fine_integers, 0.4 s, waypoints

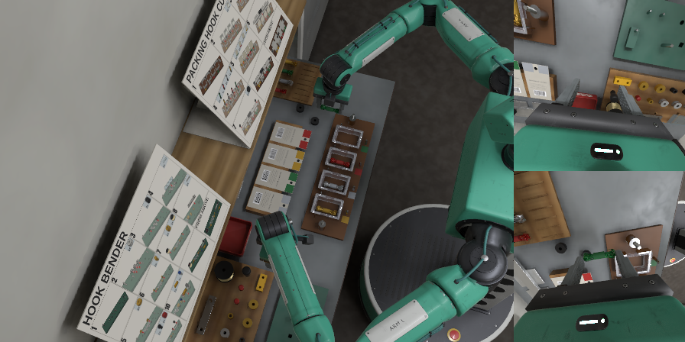R 541 -244 74, 1 0 -100, -100 -1 -1, 61. L 561 281 119, 0 0 -100, -1 100 0, 74. Base. Camera 387 742 1755, 17 -38 -91, -95 -31 -4
54145,-24386,7440,-22327,22037,-119,6141,56111,28091,11851,186,-31407,57,7389,0,0,0

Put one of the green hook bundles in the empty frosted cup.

47437,-18203,6543,-22359,22052,-16,5850,56106,28111,11849,185,-31413,64,7389,-1,-9,0
